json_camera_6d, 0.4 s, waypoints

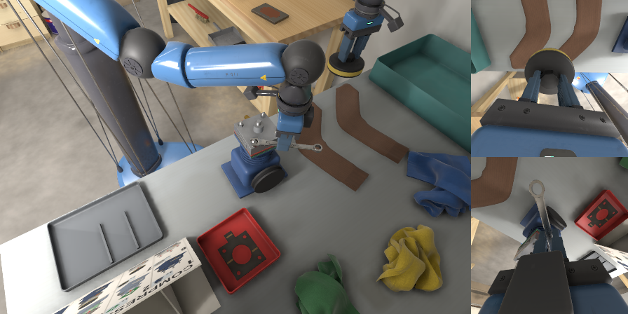R 115 -35 648, 0 56 83, -16 82 -56, 14. L 335 -301 794, 0 57 82, -93 31 -21, 36. Base. Camera 1589, 0 -57 -82
{"right": {"position": [0.115, -0.035, 0.648], "rotation": [0.987, 0.135, -0.091, -0.163, 0.815, -0.556], "gripper": 0.014}, "left": {"position": [0.335, -0.301, 0.794], "rotation": [0.374, 0.761, -0.530, -0.927, 0.306, -0.215], "gripper": 0.036}, "base": [0.000, 0.000, 0.000]}

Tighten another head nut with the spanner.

{"right": {"position": [0.110, -0.018, 0.636], "rotation": [0.899, 0.362, -0.247, -0.438, 0.739, -0.512], "gripper": 0.000}, "left": {"position": [0.335, -0.301, 0.794], "rotation": [0.374, 0.760, -0.531, -0.927, 0.306, -0.215], "gripper": 0.000}, "base": [0.000, 0.000, 0.001]}
